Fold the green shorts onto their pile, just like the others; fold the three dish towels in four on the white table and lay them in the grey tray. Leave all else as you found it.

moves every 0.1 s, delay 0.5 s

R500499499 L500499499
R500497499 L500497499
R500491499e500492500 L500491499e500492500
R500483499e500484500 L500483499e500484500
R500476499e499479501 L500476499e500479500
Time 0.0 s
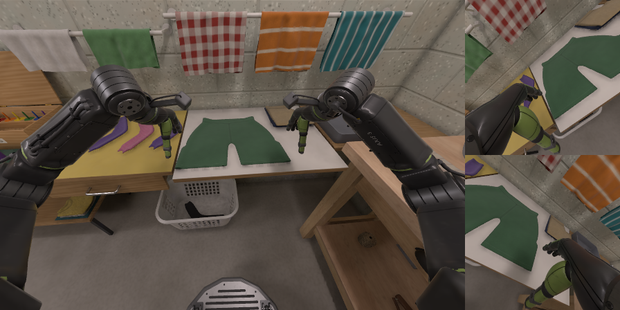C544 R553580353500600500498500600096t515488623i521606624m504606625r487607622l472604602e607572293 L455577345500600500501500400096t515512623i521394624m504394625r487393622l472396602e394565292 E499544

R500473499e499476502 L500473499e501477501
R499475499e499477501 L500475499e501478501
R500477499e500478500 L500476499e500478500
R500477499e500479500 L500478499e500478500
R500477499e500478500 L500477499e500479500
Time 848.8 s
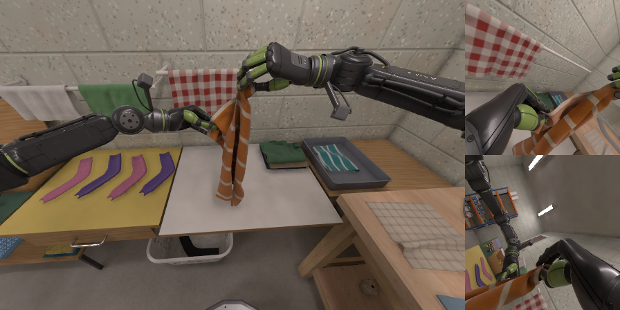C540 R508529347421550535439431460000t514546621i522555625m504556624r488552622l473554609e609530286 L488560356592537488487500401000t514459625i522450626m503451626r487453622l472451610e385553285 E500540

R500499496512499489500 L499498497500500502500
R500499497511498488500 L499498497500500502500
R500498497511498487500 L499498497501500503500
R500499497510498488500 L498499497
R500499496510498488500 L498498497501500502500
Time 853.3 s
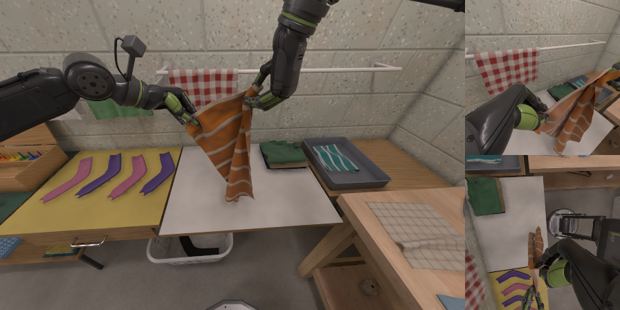C540 R513531343435558549544581462000t513546621i522554624m504556624r488552622l473554609e586499281 L476552348564577495484507402000t514458624i522450626m503451626r487453622l472451610e384537279 E500540

L502499499
R502499499
L501499499
hold
hold
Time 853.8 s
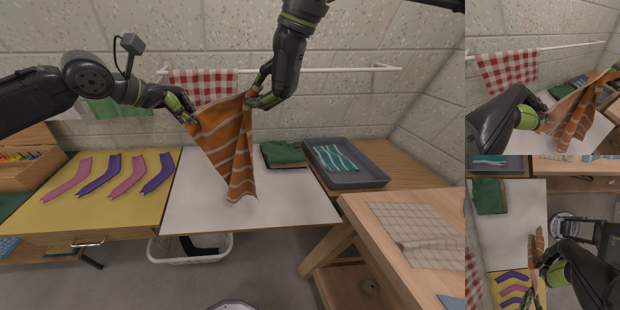C540 R513532343435558549546581463000t513546621i522554624m504556624r488552622l473554609e586499281 L476551348564577495484507402000t514458624i522450626m503451626r487453622l472451610e384537279 E500540

R502499498501494498500 L500497498501500502500
R503499499502489495500 L499495497502500504500
R503499500503486494500 L499495496502500504500
R502499499504485494500e497500501 L499495496501500503500
R502499499504485494500 L498494497501500504500
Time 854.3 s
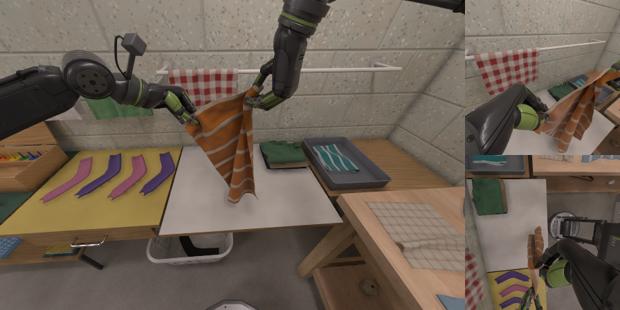C540 R513532343435558549545581463000t513546621i522554624m504556624r488552622l473554609e586499281 L476552348564577495484507402000t514458624i522450626m503451626r487453622l472451610e384537279 E500540

R503499499504485494500 L499494497501500504500
R503500500504485494500 L499494497501500504500
R503499500504485494500 L500494497501500504500
R502499500504485494500 L500494497501500504500
R502499500504485495500 L500495497501500503500
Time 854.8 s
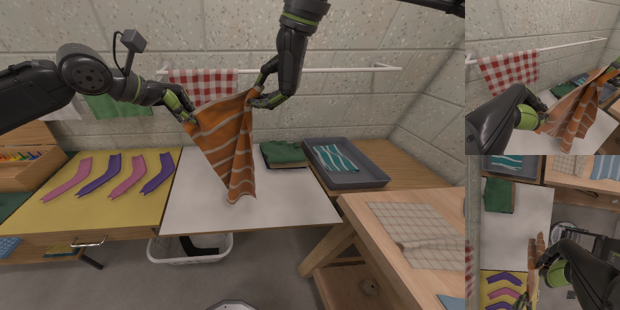C540 R514532342431562538558578477000t513546621i522554624m504556624r488552622l473554609e585500282 L475550347560580497483509402000t514458624i522450626m503451626r487453622l472451610e384535279 E500540

R502499500504485495500 L499495497502500503500
R502499500505485495500 L499494497502500504500
R502499499506485495500 L500494497501500504500
R503499499506485495500 L500494497501500503500
R503499500505485495500e501500500 L500495497501500503500
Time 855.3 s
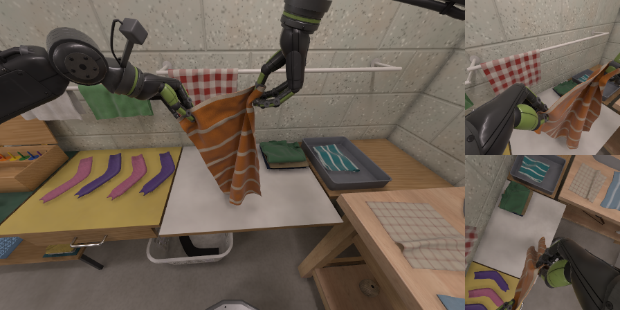C540 R515532342430568523570572500000t513546621i522554624m504556624r488552622l473554609e585501283 L474548347554584498483509402000t514458624i522450626m503451626r487453622l472451610e385533279 E500540

R502499500506485495500 L500494497501500504500
R501499500506485495500 L499495497501500504500
R502499500506485494500 L500495497501500503500
R502499500506485494500 L500495497501500503500
R502499499507485494500 L500494498501500503500
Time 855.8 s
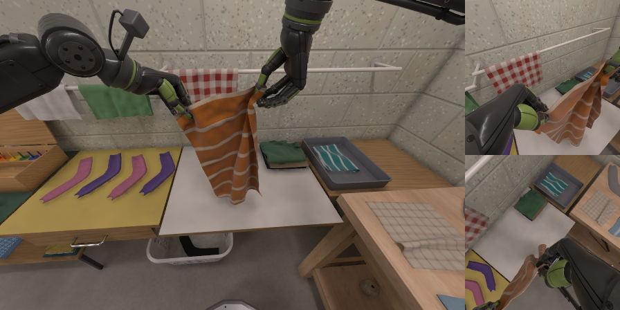C540 R515532342432573510572563527000t513547621i522554624m504556624r488552622l473554609e586502284 L473545346549587500482510402000t514458624i522450626m503451626r487453622l472451610e386531279 E500540

R502499499507486494500 L500494498502500503500
R501498500506486494500 L501495498502500503500
R501499500506486494500 L500495497501500503500
R501499500506486494500 L500495498501500503500
R502499499506486494500 L500495498501500503500
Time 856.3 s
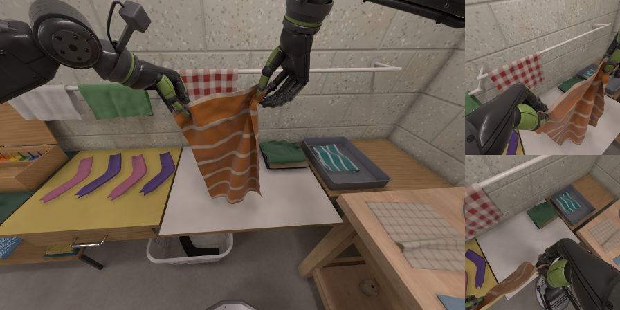C540 R516532343439579500567552553000t513547621i522554624m504557624r488552622l473554609e587503284 L473543345543590502482511402000t514458624i522450626m503451626r487453622l472451610e387529279 E500540

R502498499506487495500 L501495498501499503500
R502499500505487495500e502500498 L501495498501499503500e504492499
R502499499505487494500 L501495498501500503500
R501498499506487494500 L500495498501500503500
R501499499506487495500 L500496498501500503500
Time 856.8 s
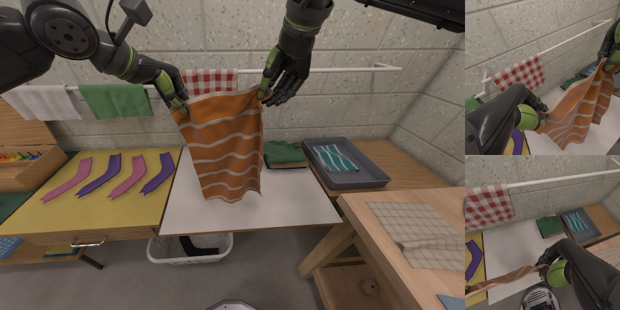C540 R517533343448585495557538573000t513547621i522554624m504557624r488552622l473554609e588504284 L472541345539592504481512403000t514458624i522450626m503451626r487453622l472451610e388526279 E500540

R501500500506487495500 L501496499501500503500
R502499500507488495500 L501496499501500503500
R502499500507488496500 L501496498501500502500
R502499499507488496500 L501496498501500502500
R502499499507488496500 L501496498501500502500
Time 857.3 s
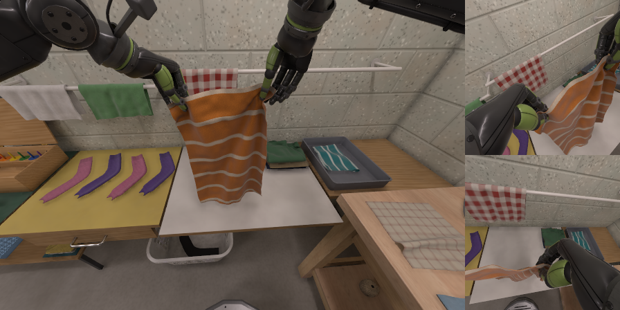C540 R518532343461592493538523590000t512547621i522554624m504557624r488552622l473554609e589504283 L472539344533594506481513403000t514458624i522450626m503451626r487453622l472451610e389523279 E500540

R502499499507487496500 L501496499501500502500
R502499499507487496500 L501496499501500502500
R502499499508487495500 L501496499501500502500
R502499499509486496500 L501496499501499502500
R502499499509487497500 L501496499500499502500
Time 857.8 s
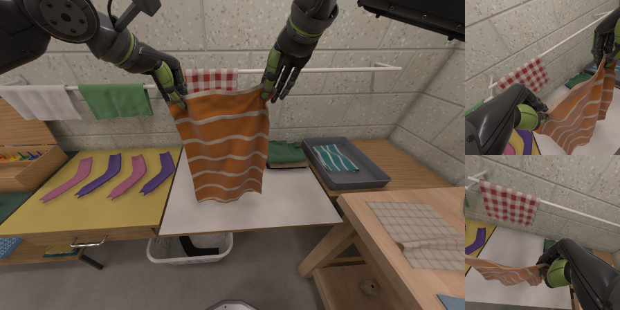C540 R519533344471596496517509598000t512547621i522554624m504557624r488552622l473554609e593506283 L472538344529595508480514403000t514458624i522450626m503451626r487453622l472451610e390521279 E500540

R502499499507490497500 L501497499500500502500
R502500499505493498500 L500497499
L499498499501500501500
R500499499501498500500
R499498499500499500500
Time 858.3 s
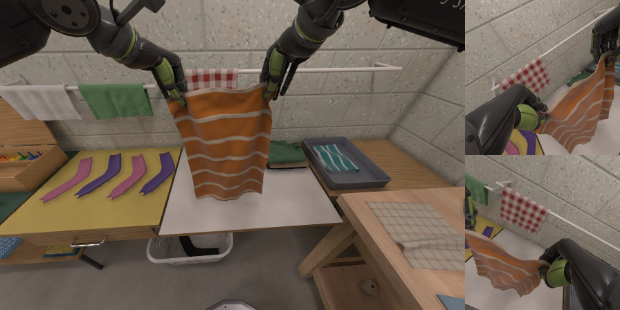C540 R520533345479598504493494600000t512547621i522553624m504557624r488552622l473554609e597509283 L472536344525596509480514403000t514458624i522450626m503451626r487453622l472451610e392520280 E500540

hold
hold
R501499498
hold
hold
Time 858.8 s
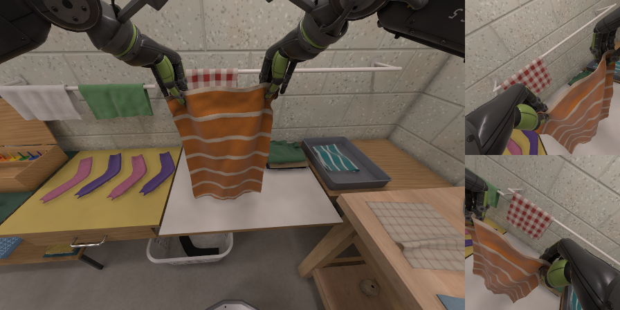C540 R521533345481598510481487597000t512547621i522553624m504557624r488552622l473554609e600511282 L471535345523597510480514403000t514458624i522450626m503451626r487453622l472451610e392519280 E500540

hold
R500499499
hold
hold
R501501498501500499500 L501500499500500501500
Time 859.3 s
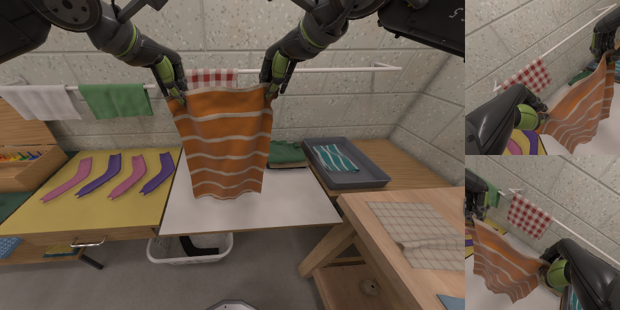C540 R521533345481598509481487597000t512547621i522553624m504557624r488552622l473554609e600511282 L471535345523597510480515403000t514458624i522450626m503451626r487453622l472451610e392519280 E500540

R502503498501500498500 L502501498501500502500
R503505498501500498500 L503501498501499502500
R504506498501500497500e501498497 L503502497501499503500
R504507497502501497500 L503502497501499503500
R503507497502501497500 L503502497502499504500
R504508497502500496500 L502503497502499504500
R504508498501500496500 L502504498501499504500
R504507498501501497500 L503503498501499504500
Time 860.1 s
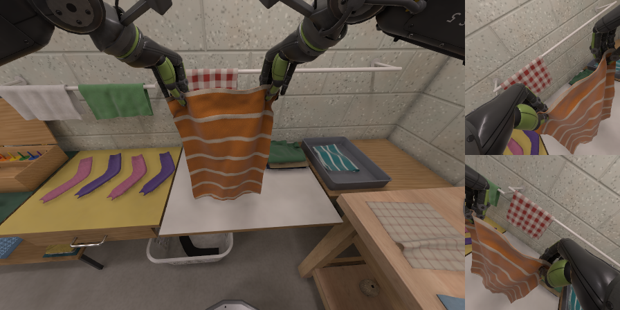C540 R521534345483598510481486597000t512547621i522553624m504557624r488552622l473554609e600511282 L472536345521597511480515403000t514458624i522450626m503451626r487453622l472451610e393519280 E500540

R503508497502501497500 L503503498501499503500
R504507497502500496500 L503503497502499503500
R504507497501500497500 L503503497502499503500
R503506498501500497500 L502502497501499503500
R502505498501500497500 L501501498501499503500
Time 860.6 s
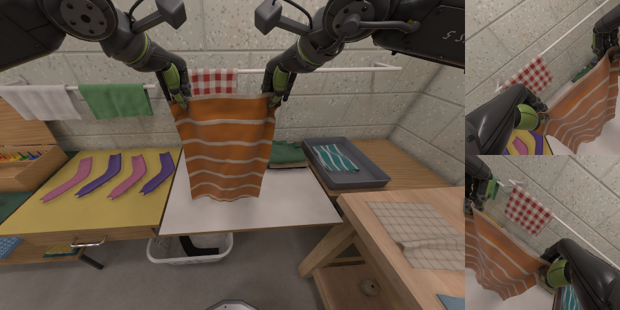C540 R524539344489598514480484597000t512547621i522553624m504557624r488552622l473554609e601511281 L473538344514598513481516403000t514458624i522450626m503452626r487453622l472451610e395517281 E500540

R501503498501500498500 L501501499
hold
hold
hold
hold
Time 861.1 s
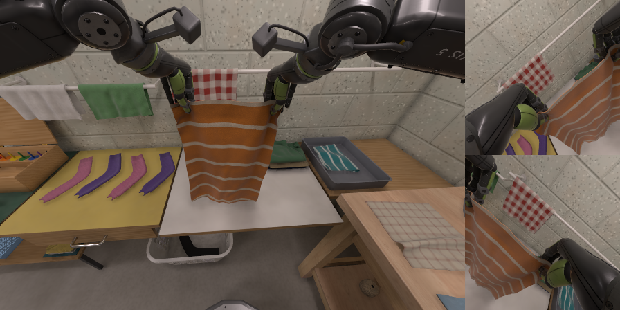C540 R525543344495599516480483597000t512547620i522553624m504557624r488552622l473554609e602512281 L474540343508598516482517403000t514458624i522450626m503452626r487453622l472451610e397516282 E500540

hold
L499498498
hold
hold
hold
